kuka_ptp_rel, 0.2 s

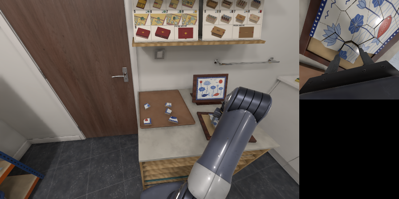R joints 43 52 64 0 64 5, 467 -382 863, 0 0 -100, -74 -67 0, 62. Torso joints 455. Base. Camera 26 144 1492, 77 -7 -63, -10 -100 0

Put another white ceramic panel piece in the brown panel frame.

PTP_REL {A1 0.10, A2 0.38, A3 -0.29, A4 0.00, A5 -0.08, A6 -0.10}
GRIP(51.9)
